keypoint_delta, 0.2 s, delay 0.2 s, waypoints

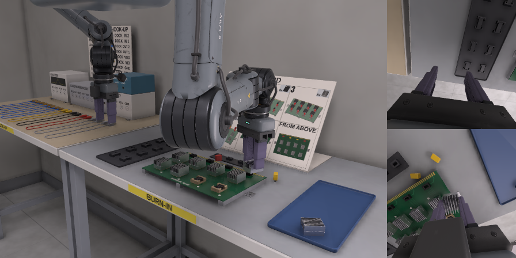R 161 319 846, 1 100 0, 47 -1 -88, 33. L -300 280 1155, 0 100 0, 74 0 -68, 60. Base. Camera 403, 0 26 96, 100 -1 0

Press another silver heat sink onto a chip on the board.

R415501512511500469489500532 L501500498499501503499500503
